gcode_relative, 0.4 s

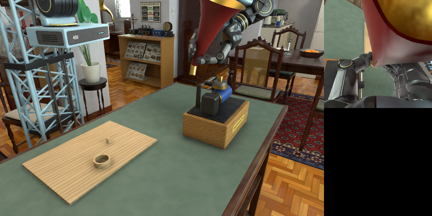R 745 -148 302, -63 -59 -51, -76 36 53, 14, tips 0 -20 174, 30 12 176, 0 17 178, -30 16 177. Base. Camera 863 -894 446, -28 87 -41, 95 31 -1

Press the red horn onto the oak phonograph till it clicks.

G91 G1 X48.9 Y25.3 Z14.9 A-0.7 B1.8 C15.8 S0.0
